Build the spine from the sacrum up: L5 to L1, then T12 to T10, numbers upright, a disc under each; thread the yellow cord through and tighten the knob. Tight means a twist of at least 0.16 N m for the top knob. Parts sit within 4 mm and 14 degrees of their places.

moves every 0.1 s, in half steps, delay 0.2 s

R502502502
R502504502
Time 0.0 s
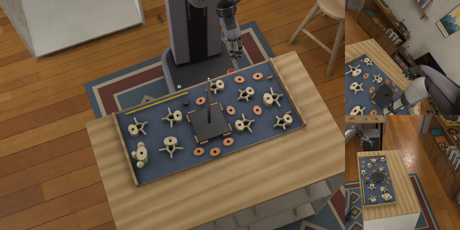C564 R533832469500600500525500403081t513490603i518589604m503589605r489590602e454796514

R502492500e500484500
R502474500e500466500
R502454502e500450500
R502440502e500442502
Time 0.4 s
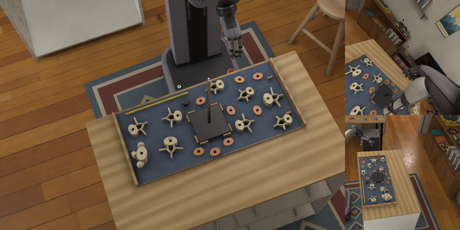C564 R533831469500600500525500403081t513490603i518589604m503589605r489590602e454795515

R502442502e500442502
R502444502e500442502
R502450502e500444500
R502450502e500444500
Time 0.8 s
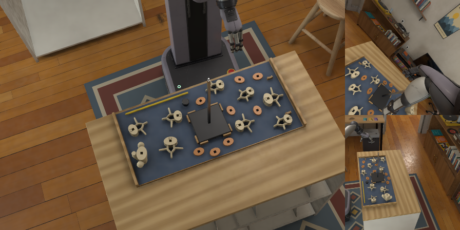C564 R533821469500600500525500403081t513490603i518589604m503589605r489590602e455787515

R502452502e500444500
R502452502e500444500
R502458502e498446498
R502470502e498452498
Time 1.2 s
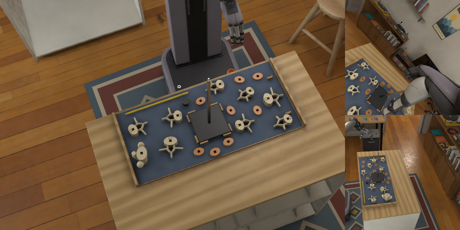C564 R533812469500600500525500403081t513490603i518589604m503589605r489590602e455778515

hold
hold
R500506500
hold
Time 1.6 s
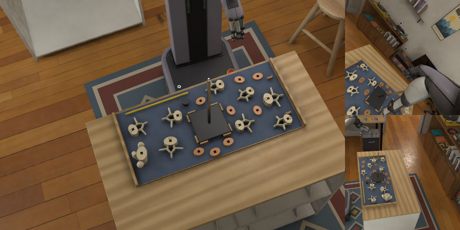C564 R533807469500600500525500403081t513490603i518589604m503589605r489590602e454770515

hold
hold
hold
B506496503
B519489510
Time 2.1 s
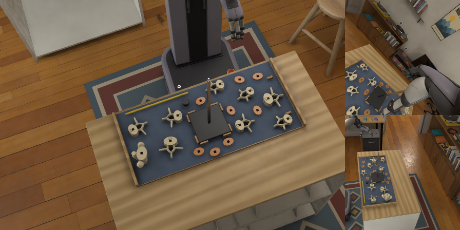C564 R533807469500600500525500403081t513490603i518589604m503589605r489590602e454770514

B532481517
B540476521
B539476521
B532481517
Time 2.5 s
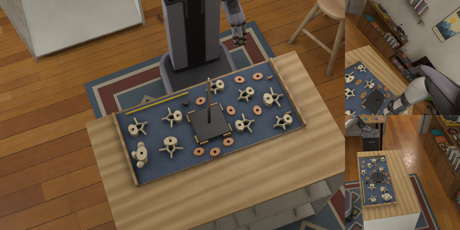C564 R534807461500600500528500404081t513490603i518589604m503589605r489590602e454770505

B518489510
hold
hold
hold
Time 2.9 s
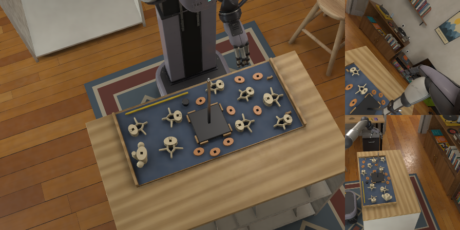C564 R535808447500600501532501405081t513490603i518589604m503589605r489590602e453770487

hold
hold
hold
hold
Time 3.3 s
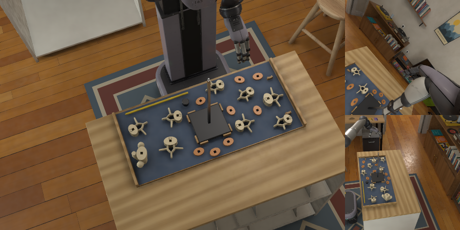C564 R535806449500600500532500405081t513490603i518589604m503589605r489590602e453770488

R502500504
Rm500499500
Ri498500500m500484499r500491501
Ri496500500m500463488r500464495
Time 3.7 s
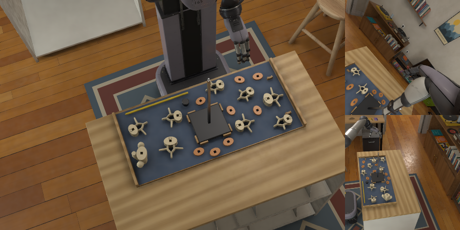C564 R535806449500600500532500405081t513490603i518589604m503589605r489590602e453770488

Ri496500500m501453468r502446473
Ri497500500m502464463r502456456
Rm502483472r502480463
R502508502r501496480
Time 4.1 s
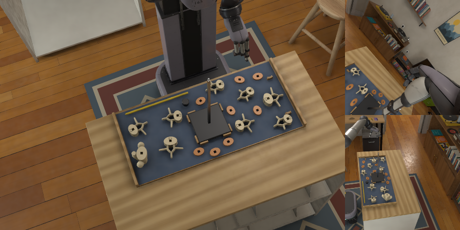C564 R535806448500600500532500405065t513490603i514589604m504546585r490544588e453770488

Rm500498494r501498494
Rm500500496r500500495
R488512498
R464518491
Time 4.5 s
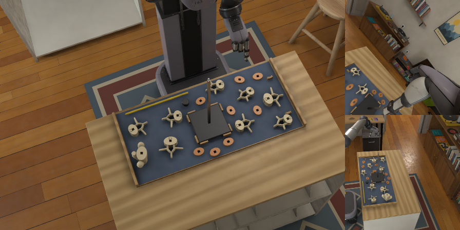C564 R535806449500600500532500405061t513489603i513589604m505536564r492533559e453770488

R434534484500508498500
R407554477502522494500
R387574472502536492500
R375588470502550488500e402558499
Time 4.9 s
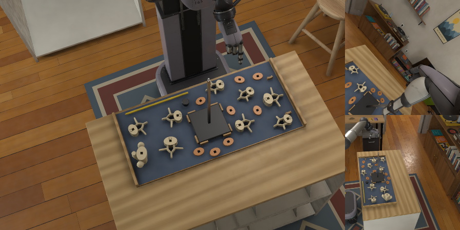C564 R529808447501600500530500405061t513489603i513589604m505537562r491534555e449771488

R371596466500558486500e402568499
R371598464501566484500e410572501
R375598462499570484500
R379592460499572484500
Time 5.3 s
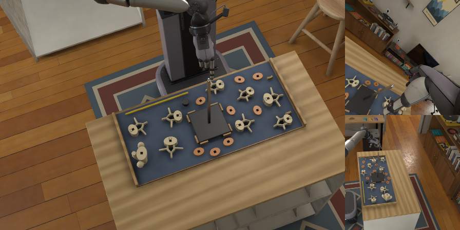C564 R509821441508600500504500400061t513489603i513589604m505537562r491534555e434779488

R387592458497574484500
R393596455495574484500
R398598451490576486500
R404598449488576486500
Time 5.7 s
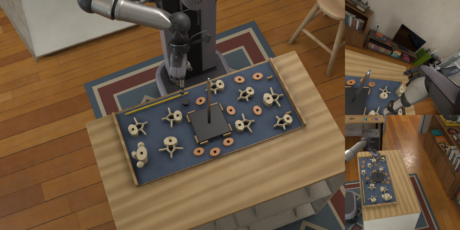C564 R490836434516598495465501406061t513489603i513589604m505537562r491534555e422790489

R406600451488576488500
R409606455486576488500
R411614459484576489500
R415620459484574491500
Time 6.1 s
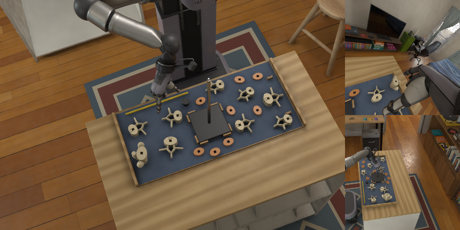C564 R474851426520596482430501428061t513489603i513589604m505537562r491534555e417798488

R417628457484572493500
R421634457484570495500
R427634458484564497500
R435624460484556497500
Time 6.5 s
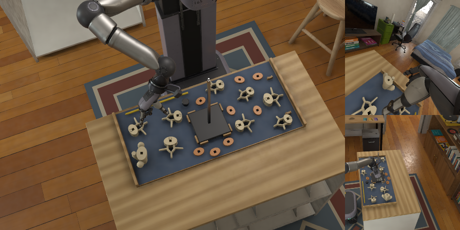C564 R460870418514593467407501462061t513489603i513589604m505537562r491534555e418803484

R447606466486546500500
R459584473490534500500
R473562481494524500500
R484542487496514500500
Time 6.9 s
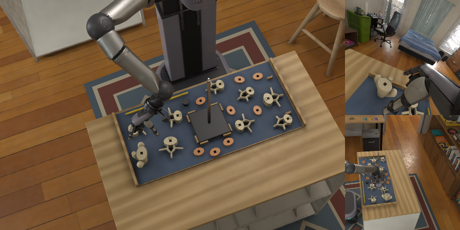C564 R449889411504590457400500492061t513489603i513589604m505537562r491534555e426808475

R494524494
R498512498498504500500
hold
hold
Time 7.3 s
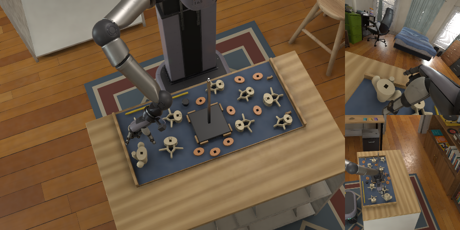C564 R446896409500589455400500500061t513489603i513589604m505537562r491534555e430812471

hold
hold
hold
R504500502
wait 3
R502502500t500501500
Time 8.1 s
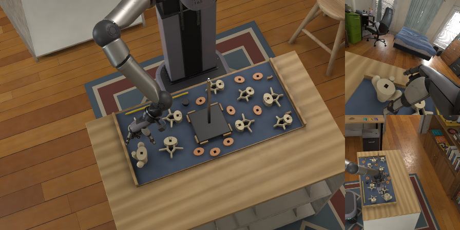C564 R447896409500589455400500501061t513489603i513589604m505537562r491534555e430812471

R500508490t500508501i500492501
R499516480t500510498i500489497
R497524472i500492498
R495530470500502500500t500507499i500495500
R497532474t500513501i500489501m500500498r500500498
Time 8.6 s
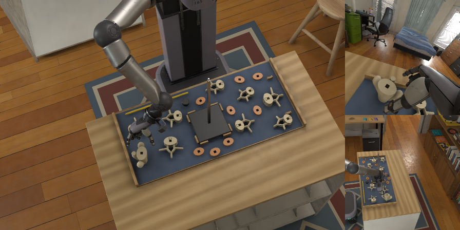C564 R447897408500589455400500501050t513496604i513581605m505537562r491534555e431813470

R499532478t500502499i500499500m499500500r501500500
R501528484t500507499i500493499m500500499r500500499
R502522488t500503499i500497499m500500498r500500498
R502520492t500501500i500496500
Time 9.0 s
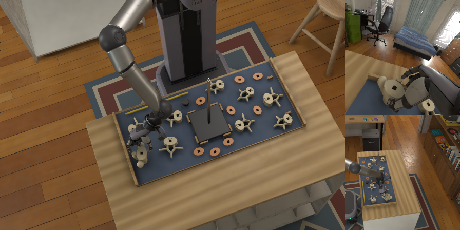C564 R446902403499589455400500502035t513507603i513572604m505537561r492534554e435816467

Rt501500500i500499500m500500497r500500498
Rt500501500i500498500m500500497r500500498
R502502502t500502500i500497500r500500498
Rt500503500i500496500m500500498r500500498
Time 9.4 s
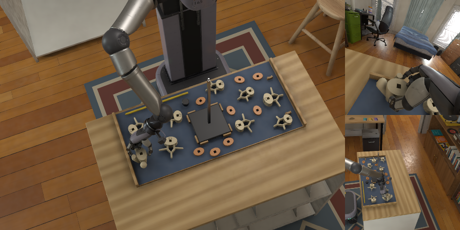C564 R446905401499589455400500502034t513508602i513572603m505537559r492534553e437818466

Rt500504500i500496500m500500498r500501498
Rt500504500i500496500m500500498
Rt500504500i500496500r500501498
Rt500504499i500496499m500501499
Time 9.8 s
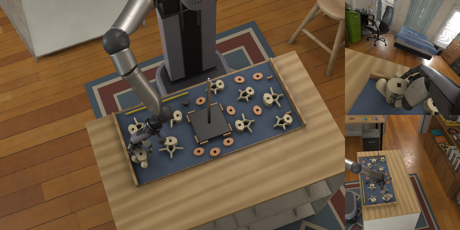C564 R446905401499589455400500501029t513511602i513568603m505537556r492534550e437818466

Rt501505499i501495499r500501500
R500500502t501505499i501495499m500500501r500500501
Rt501505499
R500500502t500506499i500494499
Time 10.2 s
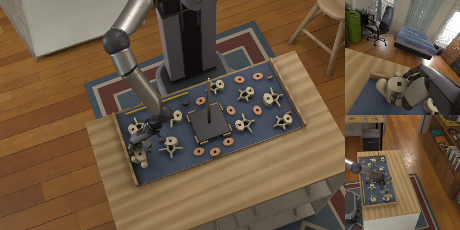C564 R446905401499589455400500501024t513514602i513565602m505537555r492535548e437818466

Rt500507499i500493499
Rt501508499i501492499
R502492502t501509499i501491499
R504482504500498502500t501510498i501490498
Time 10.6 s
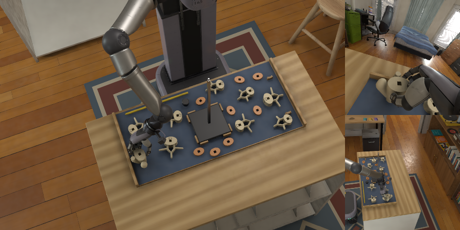C564 R446905401499589455400500501023t513515602i513564602m505537556r492535549e437818466

R508458506500492502500t501511498i501489498
R518436509500482500500t501512497i502488497
R532408511500468500500t501513497i502487497m500500499
R546392515500454500500t501514497i502486497e442446550
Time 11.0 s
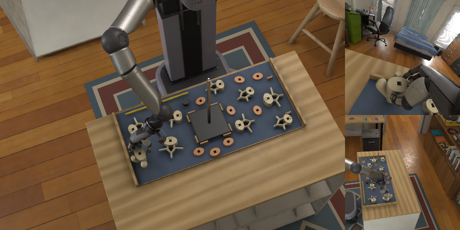C564 R446903402500589455400500500022t513515602i513564603m505537556r492535549e436816466

R559382524500440500500t501515496r500500499e430454564
R567380532498432500500t501516496i501484496
R571382534498428500500t501517496
R573386534498426500500t502518495i502482495
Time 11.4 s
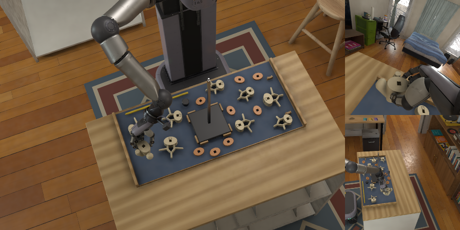C564 R452887403509589456402500479022t513516602i514563603m505537555r492535549e428808473

R575388532500424500500t502519495m500501499
R575390534500424500500t502520494i502481494
R575390534500422500500t502521494i501480494r500501499
R575392534498422500500t503522493i502479493e463522543
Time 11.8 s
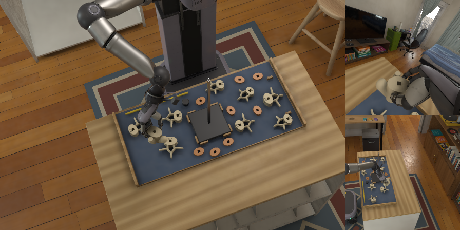C564 R464868409526589463418500442022t513516602i514563603m505537555r492535549e417805484

R577390533498420500500i503478493m500500499e473522529
R579390533498420500500t503524492i503477492e483518515
R581388535500422500500e496498506
R583388537500424500500t503525491i502475491r500500499
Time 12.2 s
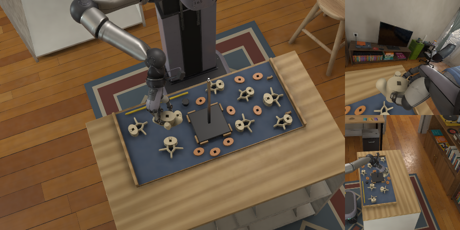C564 R476851415539589477450500414022t514516602i514563603m505538554r492536548e411807492

R587386539500424500500
R589384537498426500500
R587390537498434498500
R581400537498442498500
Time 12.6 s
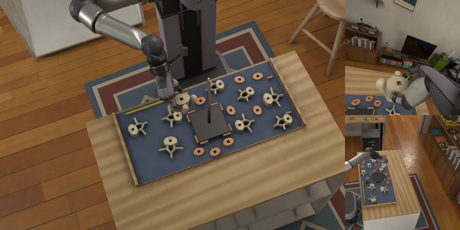C564 R489833421545589495489500401021t514517602i515563603m505538553r492536547e412805492

R571420534500456498500
R561442532500466500500
R545466525500478500500
R531484521500486500500
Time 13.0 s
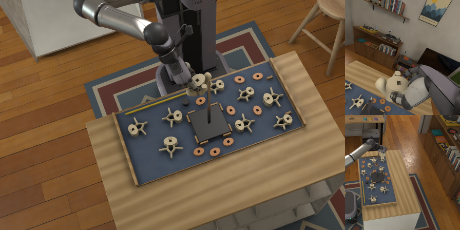C564 R501817426544589510523499403021t514517602i515563603m505538553r492536547e417796489

hold
hold
hold
hold
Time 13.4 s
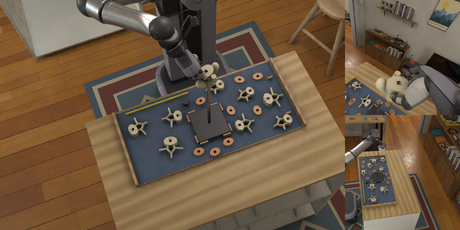C564 R507812430543589514532500405021t514517602i515563603m505538553r492536547e420793488

hold
hold
R502502502
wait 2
R498504504498512500500
R494506508498526498500
R490506512498542498500e487500516
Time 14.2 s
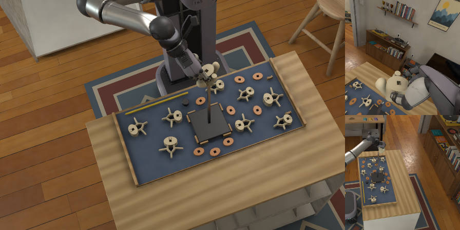C564 R507812430543589514533500405021t514517602i515563603m505538553r492536547e420793488

R487504516498554498500e490506510
R485504516496560498500e496504504
R488504514496562498500e500496504
R490504512496552498500t504524491e504490502
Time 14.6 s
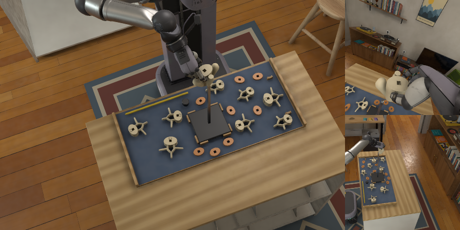C564 R506813431546589504511499401021t514517602i515563603m505538553r492536547e419793489

R494502510496540498500e506490500
hold
hold
R500502502500504500500
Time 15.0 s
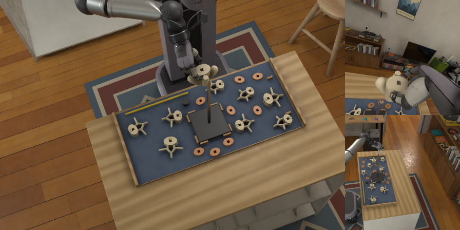C564 R504814433546588489483497402021t516517602i515563603m505538553r492536547e419793490

hold
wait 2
R506502504
R510502506500498502500
R512502508
